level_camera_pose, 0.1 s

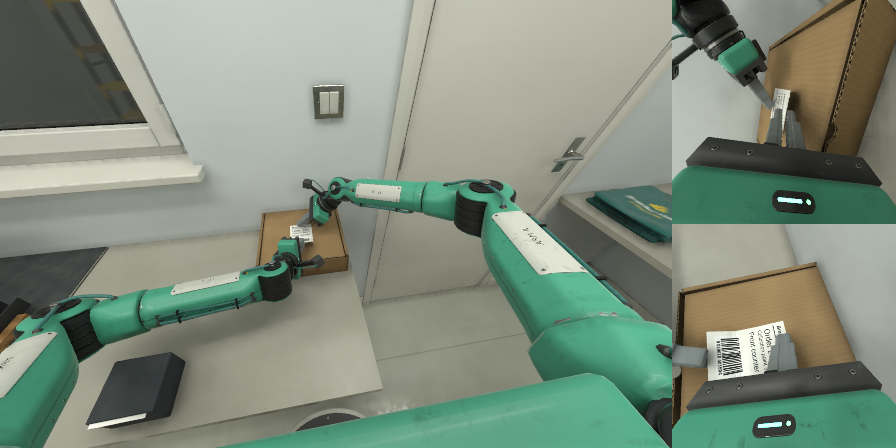R -125 547 585, -70 71 3, -6 -10 99, 0. L -112 534 476, 13 39 91, 6 91 -40, 6. Base. Camera 647, 0 69 73, 100 0 0
R469637396430571503494490599000 L472633369513539591506591460006 B500500500

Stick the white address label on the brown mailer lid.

R469637396430571503494490599003 L472633366513539591506591460008
